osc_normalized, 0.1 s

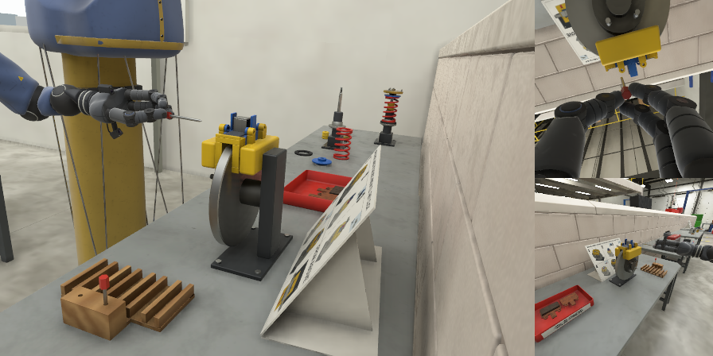R 633 -326 315, 95 31 0, -30 91 30, 0, tips 0 -10 176, 15 15 178, -15 4 175. Base. Camera 1347 -891 463, -56 77 -31, 80 60 6

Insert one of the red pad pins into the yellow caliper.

[0.033, 0.010, -0.017, 0.001, -0.022, 0.014, 1.00, 0.000, 0.000, 0.000, 0.000, 0.000, 0.000, 0.000, 0.000, 0.000, 0.000, 0.000, 0.000]
